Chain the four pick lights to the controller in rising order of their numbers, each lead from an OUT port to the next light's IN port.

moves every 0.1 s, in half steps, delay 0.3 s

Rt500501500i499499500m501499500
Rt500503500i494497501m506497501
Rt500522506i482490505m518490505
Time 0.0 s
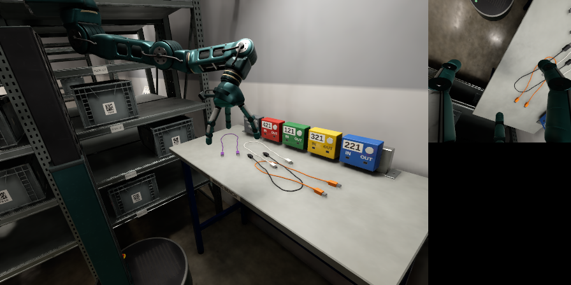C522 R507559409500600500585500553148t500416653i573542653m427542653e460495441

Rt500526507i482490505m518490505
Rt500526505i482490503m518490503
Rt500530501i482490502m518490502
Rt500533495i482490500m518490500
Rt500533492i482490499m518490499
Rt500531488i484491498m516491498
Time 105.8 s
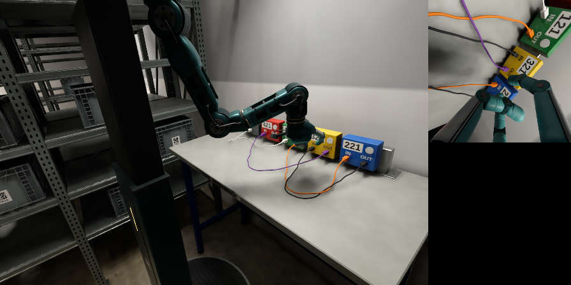C522 R583588436556570544555428544038t500530606i523513652m478513652e497554425

done
